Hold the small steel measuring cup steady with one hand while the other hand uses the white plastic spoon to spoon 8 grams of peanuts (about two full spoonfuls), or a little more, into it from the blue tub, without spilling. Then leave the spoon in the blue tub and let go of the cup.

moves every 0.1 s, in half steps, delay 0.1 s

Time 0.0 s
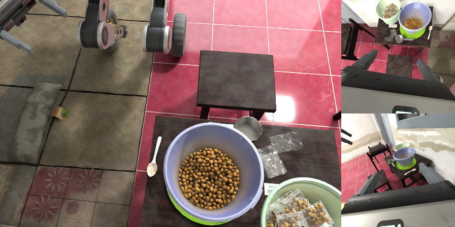C565 R428621359584525452450503414110e359654435 L543603380515580442406529516110e585585456

hold
R500506500 L500506500
R500518500e500518500 L500518500e500518500
R500530500e499532497 L500528500e501534496
R500528500e499532497 L500528500e501534496
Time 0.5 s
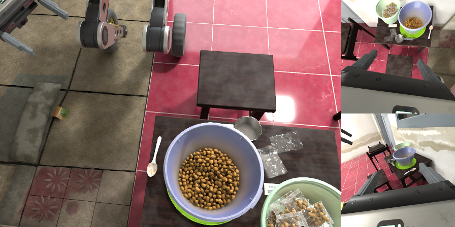C565 R428624359584525452449503414110e359656436 L543606380515580442406529516110e585586457

R500514500e501516498 L500516500e501518498
R500504500
hold
hold
L498508488496502505500
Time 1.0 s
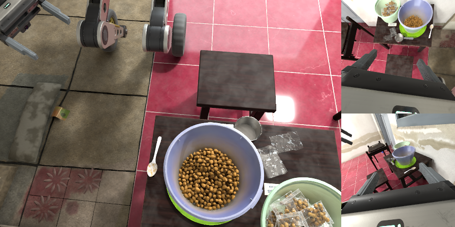C565 R428626359584525452450503414110e359660435 L543609380514580442406529516110e585591456

L495516474491506512500
L489530453486514520500
L484542431478518530500
L482550415473522537500
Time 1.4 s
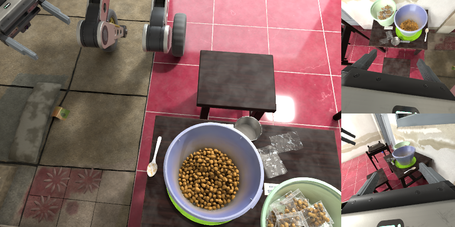C565 R428626359584525452450503414110e359660435 L541613374504577437404521519110e585591460

L481552411469524540497
L488556420471524536500
L498560435478520528500
L511570451486514518500
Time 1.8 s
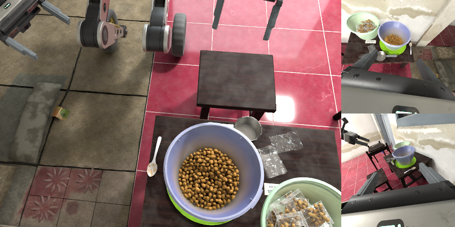C565 R428626359584525452450503414110e359660435 L538625356473560425406500534107e585593462

L523578464493510508500
L530584473498508499500
L532588478501506496503
L536588480501504496500
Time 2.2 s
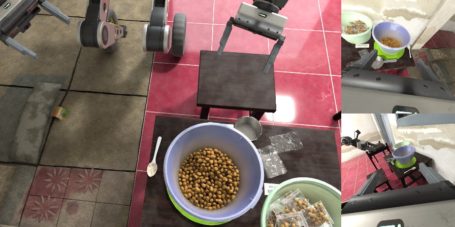C565 R428626359584525452449503414110e359660435 L541641347462553424409495542107e586595455

L537590478501506496497
L537588478500506496500
L534586479500506496500
L531578482501506496500
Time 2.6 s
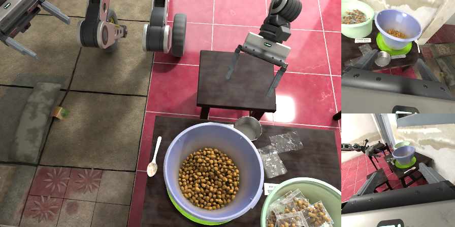C565 R428626359584525452449503414110e359660435 L549661342460554426411497546106e587601446

L527572485501506496500
L525568486501504496500
L525564486501504496500
L525558486501504496503
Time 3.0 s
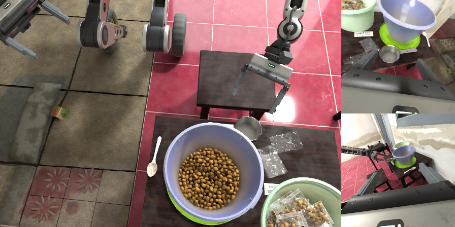C565 R428626359584525452449503414110e359660435 L555677338458556428413498549106e586606437

L519546490
L509530493499500497496
L504514495
hold
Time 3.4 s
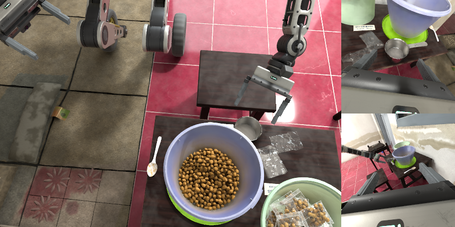C565 R428626359584525452449503414110e359660435 L559687336458557429414500551104e585607428

hold
hold
hold
L497508492
L490520481
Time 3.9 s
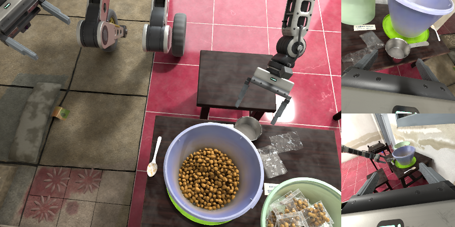C565 R428626359584525452450503414110e359660435 L559687335458557429414500551105e585607428

L483532467
L479540460
L479538462
L483530467
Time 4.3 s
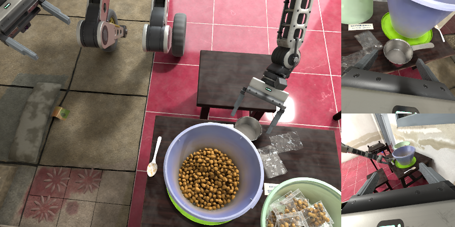C565 R428626359584525452450503414110e359660435 L556693329458557429414500551105e581611419

L488518476500500500500
L492510486500500500465
L498504495
L499502497
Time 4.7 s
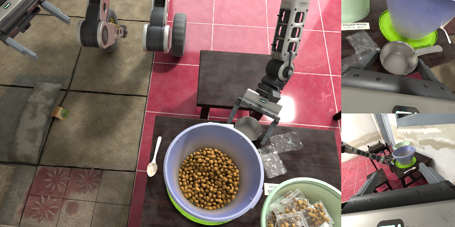C565 R428626359584525452449503414110e359660435 L553698324458557429414500551096e578615413

hold
hold
L495498502500506500500
L487494506500512500490
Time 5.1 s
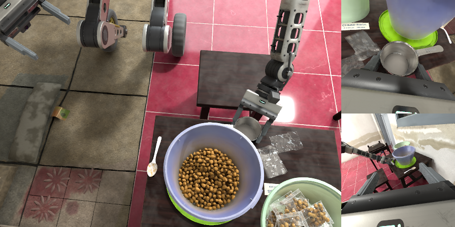C565 R428626359584525452449503414110e359660435 L553698323458557429414500551077e578615413

L473494509500524500500
L463498513502534501500
L459500516502540501500
L461500517500538500500
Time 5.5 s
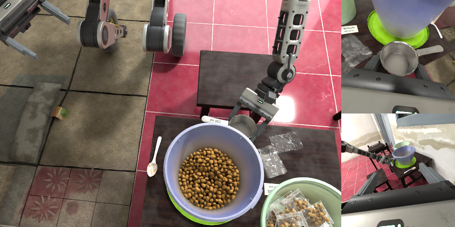C565 R428626359584525452450503414110e359660435 L548698325447557438424500565077e576614410

L473504513500526500500e492510493
L486504508500514500523
L494504504500506500500
hold
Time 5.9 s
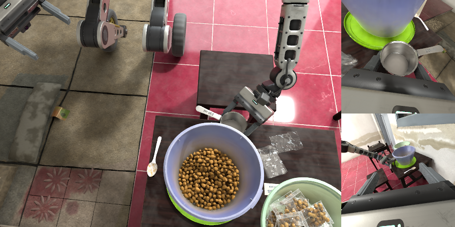C565 R428626359584525452450503414110e359660435 L542698328435558450439500579077e574616407

hold
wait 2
L507494505
L515484512
L526466521
